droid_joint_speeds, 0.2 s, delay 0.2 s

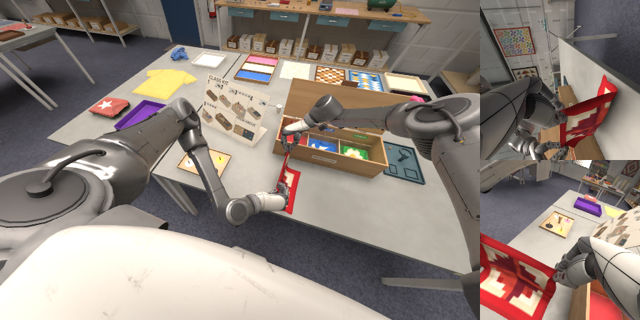R joints 85 26 -124 52 -11 56 100, 646 -24 160, -29 -11 -95, -1 99 -12, 0, tips 18 47 134, 25 57 137, 5 51 135, -11 52 131. L joints 66 30 -128 123 -42 -79 54, 428 -24 160, 86 -6 -50, 0 99 -11, 0, tips 18 -46 134, 24 -57 136, 7 -51 135, -11 -51 131. Torso joints 856. Base. Head 20 54. Camera 125 25 744, 54 20 -82, 34 -94 0

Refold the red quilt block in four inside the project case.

[-0.13, -0.13, 0.08, -0.11, 0.04, -0.15, -0.12, 1.00, 0.000, 0.000, 0.000, 0.000, 0.000, 0.000, 0.000, 0.000, 0.000, 0.000, 0.000, 0.000, -0.25, 0.22, 0.12, -0.09, -0.15, 0.25, -0.16, 1.00, 0.000, 0.000, 0.000, 0.000, 0.000, 0.000, 0.000, 0.000, 0.000, 0.000, 0.000, 0.000, -0.003, 0.000, 0.000, 0.00, 0.00, 0.00]
